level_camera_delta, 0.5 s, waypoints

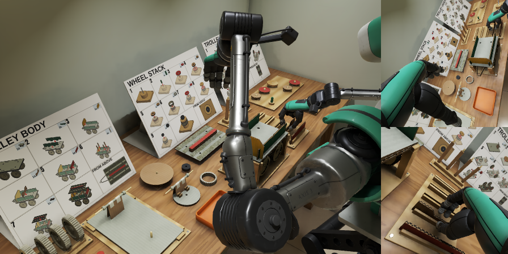R 389 778 1185, -11 99 9, -79 -14 60, 14, tips 15 32 124, 24 62 125, 6 62 125, -10 40 66, -22 39 59. L 91 399 732, 0 100 0, 13 0 -99, 96, tips 15 12 123, 21 -106 124, 4 -106 125, -13 -107 122, -28 -104 102. Base. Camera 812, 0 55 83, 100 -1 0

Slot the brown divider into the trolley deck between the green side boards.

R500502500500500500490t500505500i500495500m500495500r500500500l500500500 L500500500 B500500500
